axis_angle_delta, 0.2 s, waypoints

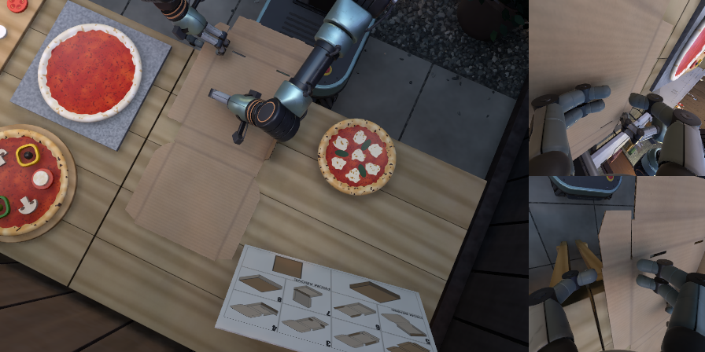R 455 -138 -4, -1 47 -88, -1 88 47, 50, tips 0 -34 131, 12 33 132, -12 33 131. L 571 -41 25, -17 -67 -72, 19 -74 64, 26, tips 0 24 130, 12 -15 127, -12 -23 130. Base. Camera 853 206 1086, -14 -7 -99, -44 90 0

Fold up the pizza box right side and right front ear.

right position: 0.2 0.0 -0.1; rotation: 0.48 0.87 -0.10 0.1; gripper: 5.0; thumb: 0.0 0.0 0.0; index: 0.0 0.0 0.0; middle: 0.0 0.0 0.0
left position: -0.3 -0.1 -0.9; rotation: -0.91 0.25 -0.33 1.5; gripper: 3.4; index: 0.0 -1.6 0.7; middle: 0.0 0.0 0.1
base: 0.0 0.0 0.0
